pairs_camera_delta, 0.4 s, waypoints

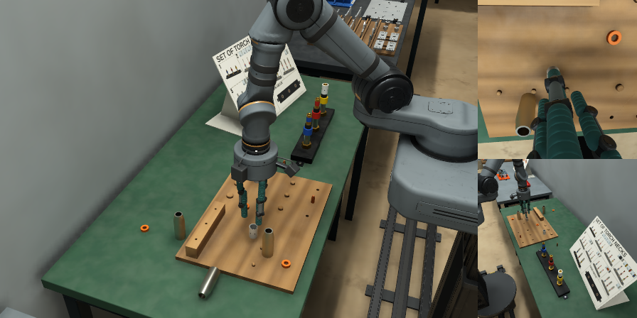R 39 134 1201, 0 81 58, -37 -54 76, 35. Base. Camera 892, 0 -82 -58

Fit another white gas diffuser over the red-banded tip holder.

position x=-2 y=+40 z=+27 rotation rx=-0.4 ry=-0.3 rz=+0.3 | base forward=+0 left=+0 turn_left=+0.0
